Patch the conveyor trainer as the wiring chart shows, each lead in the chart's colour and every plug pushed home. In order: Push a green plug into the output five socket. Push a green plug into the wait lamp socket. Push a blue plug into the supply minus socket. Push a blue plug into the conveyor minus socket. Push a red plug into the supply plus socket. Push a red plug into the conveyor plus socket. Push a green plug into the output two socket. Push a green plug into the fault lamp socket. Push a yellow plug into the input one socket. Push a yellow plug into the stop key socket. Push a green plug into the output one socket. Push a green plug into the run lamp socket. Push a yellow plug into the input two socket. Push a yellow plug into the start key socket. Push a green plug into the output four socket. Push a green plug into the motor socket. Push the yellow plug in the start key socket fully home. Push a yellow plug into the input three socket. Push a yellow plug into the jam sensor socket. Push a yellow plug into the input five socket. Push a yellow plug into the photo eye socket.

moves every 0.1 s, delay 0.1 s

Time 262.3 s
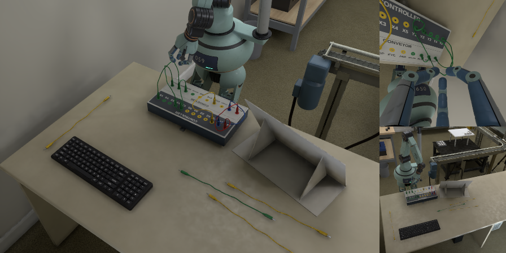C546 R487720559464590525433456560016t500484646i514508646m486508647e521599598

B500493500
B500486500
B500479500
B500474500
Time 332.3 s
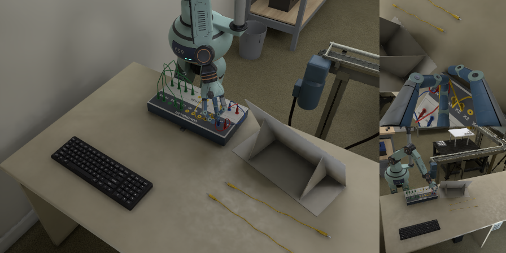C546 R526748499520584450421544543012t500502635i518510647m484512647e507625579

Rt500453516
Rt500451514m500499499
Rm500501500
R500495485t500456511m499502500
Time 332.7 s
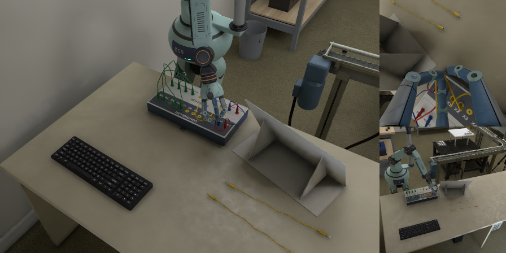C546 R526749500521585451421544542012t500493641i516509647m485507646e507626578

R500495485t500457510
R500495485t500457510m499502500
R501495486
R501495486t500458510
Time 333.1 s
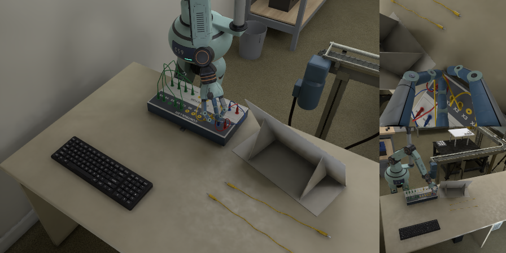C546 R526749500521585451420544542015t500490642i516509647m484508646e507626579

R501494486t500458509m500502500
R501495487t500458509
Rm500503501
R501495487
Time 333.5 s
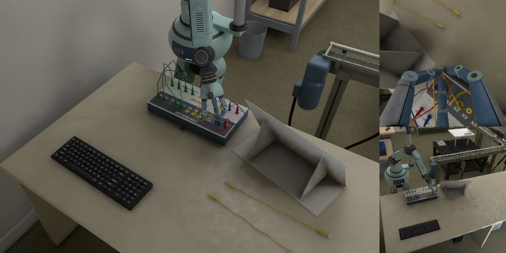C546 R526750501521585451420544542017t500487643i516509647m484508646e507626579

Rt500459509
Rt500459508
hold
hold
Rm501503500
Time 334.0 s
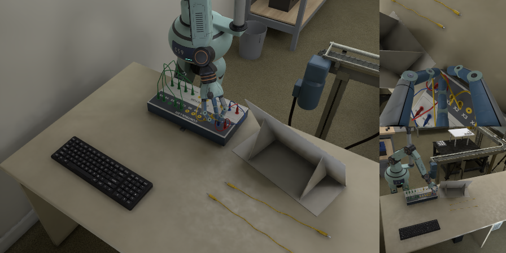C546 R526750501521585451420544542019t500486644i516509647m484509647e507626579

hold
hold
hold
Rm501504500
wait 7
Rm500504501
hold
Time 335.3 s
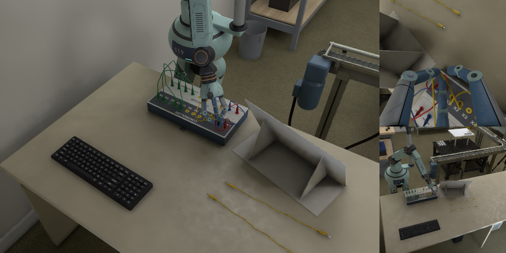C546 R526750501521585451420544542018t500486644i516509647m484509647e507626579

hold
hold
Rt500460508m500504500
hold
hold
Rt500460507m499505500
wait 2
Rm500504501
Rt500461507
Rm501504501
hold
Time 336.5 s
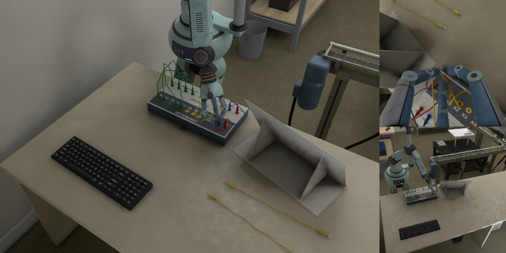C546 R526750501521585451420544542020t500485645i516509647m483510647e507626579

hold
hold
Rm502503500
Rt500462507
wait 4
Rm502503500
hold
Rt500463507
hold
